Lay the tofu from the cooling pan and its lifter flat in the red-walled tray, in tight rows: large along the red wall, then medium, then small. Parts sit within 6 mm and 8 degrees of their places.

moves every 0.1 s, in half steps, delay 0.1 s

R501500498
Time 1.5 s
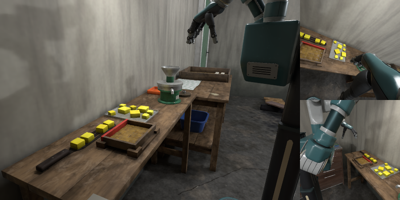C518 R551500440501600500432501573096t515488623i521606624m504606625r487607622l472604602e607431493

B500501503
B500504511
B500507522
B500511533
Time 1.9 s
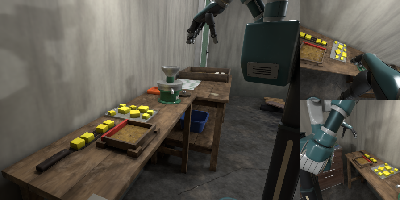C518 R551500439501600500431501572096t515488623i521606624m504606625r487607622l472604602e606431492

B500515543
B500519553
B500521561
R501500496 B500523568
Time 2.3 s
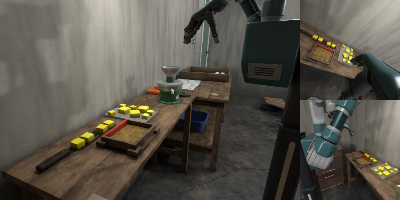C518 R546500423501600500422501562096t515488623i521606624m504606625r487607622l472604602e595431485

B500525573
B500527578
B499528580
B499528582
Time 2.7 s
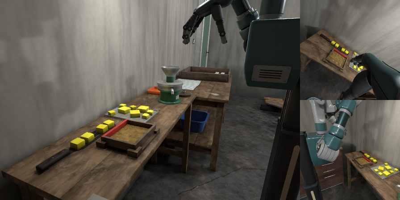C518 R542500398501600500410501544096t515488623i521606624m504606625r487607622l472604602e577431469

B499528581
B500527580
B500526576
B499524571
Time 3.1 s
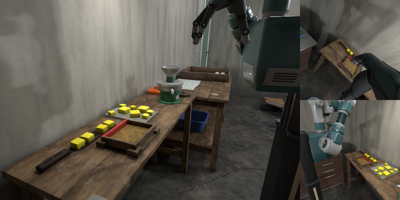C518 R545500370501600500402501521096t515488623i521606624m504606625r487607622l472604602e562431447

B499522564
B500519557
B500516548
B500513539
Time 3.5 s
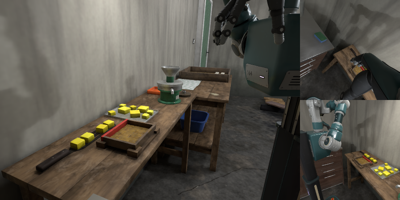C518 R551500349501600501400501503096t515488623i521606624m504606625r487607622l472604602e553431427

B500510528
B501506517
B501502507
hold
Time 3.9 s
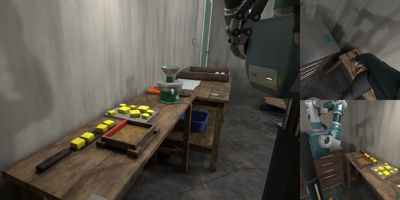C518 R555500341501600501400501496096t515488623i521606624m504606625r487607622l472604602e551431418

hold
hold
hold
hold
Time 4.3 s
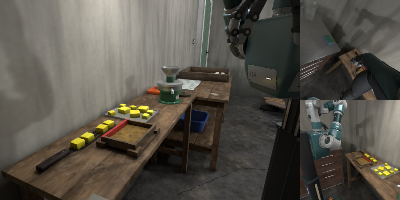C518 R555500341501600500400501496096t515488623i521606624m504606625r487607622l472604602e551431418

R503504500
R503516500e500516500
R503530500e500532500
R502544501e500544500
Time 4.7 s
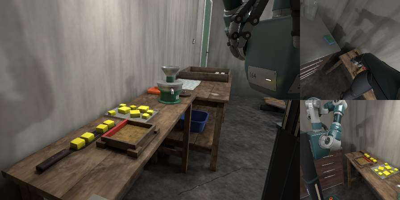C518 R555502341501600501400501496096t515488623i521606624m504606625r487607622l472604602e551432417

R502552501e498546499
R503552500e497546498
R503544500e500544497
R503542500e500542500
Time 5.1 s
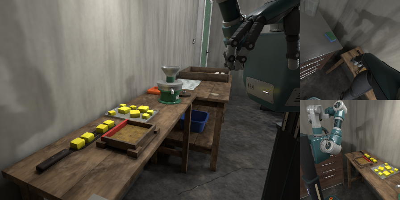C518 R555513341501600500400501496096t515488623i521606624m504606625r487607622l472604602e550441417

R503542500e500542500
R503542500e500542500
R503542500e500542500
R503540500e500542500
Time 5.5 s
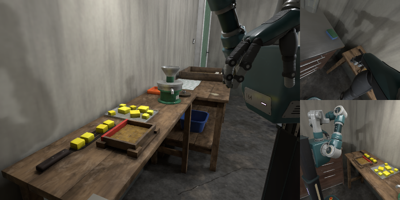C518 R555522341501600500400501496096t515488623i521606624m504606625r487607622l472604602e550450417

R502536501e500542503
R502526501e504538505
hold
hold
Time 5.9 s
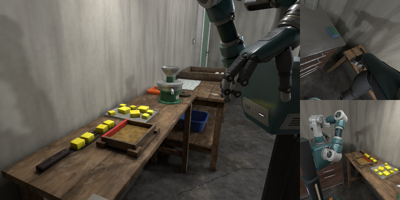C518 R555529341501600501400501496096t515488623i521606624m504606625r487607622l472604602e551459417

hold
hold
R501502498
hold
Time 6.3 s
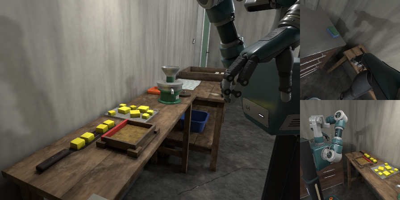C518 R555528341501600501400501496096t515488623i521606624m504606625r487607622l472604602e551459418

Rr500499500
Ri501500500m501500500r500480501l501492504
Ri502500500m502500500r501448487l503463506
Ri502500500r502438457l507439486
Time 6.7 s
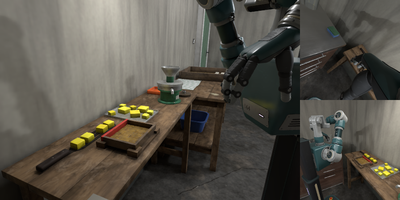C518 R555529341501600501400501496096t515488623i522605624m504606625r487594623l472599605e551459418

Rr502459447l506447460
Rr502486461l504474456
Rr501499488l500496474
Rr500500498l501500492
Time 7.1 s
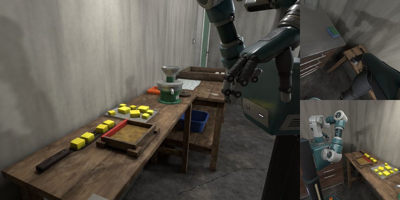C518 R555529341501600501400501496096t515488623i523606624m506606625r490540569l479538567e551459418

R500502503t500502501i500494501m500497500r500500497l501501495
R487506518t500508501i500489501m500492500e505494521
R471512536500502500500t500511501i501486501m500488500e507488542
R451520561500504500500t500512501i501490500m500488500l500500499e483500562
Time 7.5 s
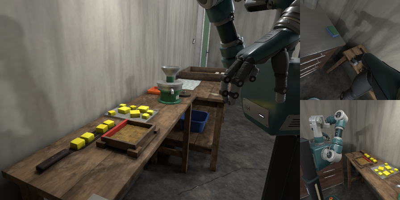C518 R552530343501600501400501496090t515493624i523596626m506601625r490540566l479539560e551459419

R434526581500506500500t500505500i500496500m500495500e457516580
R424530591500506500500t500505500i500498500m500495500
R422530594500506500500t500504500i500498500m500498500
R422532594502506501500t500515500i500492500m500492499r500501498l500500498
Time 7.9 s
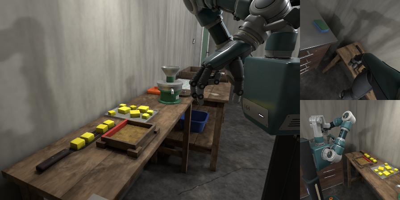C518 R538535360501600500400501500073t515502624i524589626m506591625r490540566l479539560e545461435

R423532593500508503500t500503500i500499500m500498500r500501500l500500499
R423532593500508503500t500498500i500502500r500500501l500499500e487538597
R422530591502508501500r500500501l500500501e494540597
R422530591502508501500e497546594
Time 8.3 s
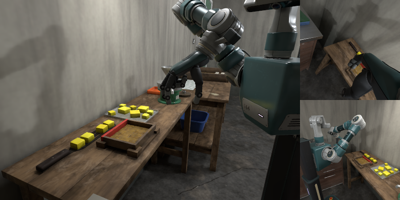C518 R521542380501600500400501505066t515506625i524588626m506588625r490540566l479539559e539469457

R422532591502508501500e500552592
R423532593502510501500e507554586
R425530594502510501500e512554583
R429530595500510503500e519554580
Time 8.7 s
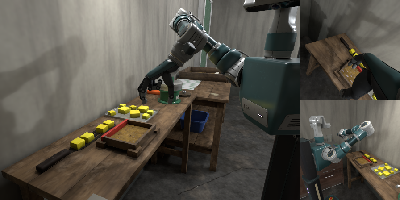C518 R504549400501600500401501511069t515505625i524589626m506588625r490540566l479539560e539480476

R434532598500510503500e524554576
R441536605502510501500e532556575
R449536609502508501500e541556574
R461536612502510501500e547558571
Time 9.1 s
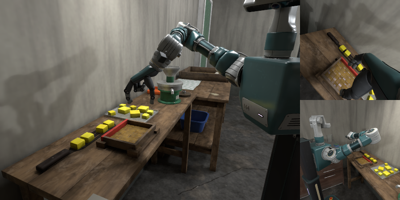C518 R490556422501600500402501518069t515505625i524589626m506588625r490540566l479539560e544491492

R470536614502510501500e554560569
R483538616500510500500e562564564
R492538617500508500500e569572562
R501538619500508503500e577580558
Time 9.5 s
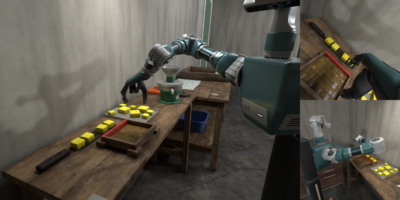C518 R484564447501600500403501524069t515505625i524589626m506588625r490540566l479539560e555504507

R508538619502510501500e580580550
R515538619502510501500
R519536617502508501500
R522538617500508500500
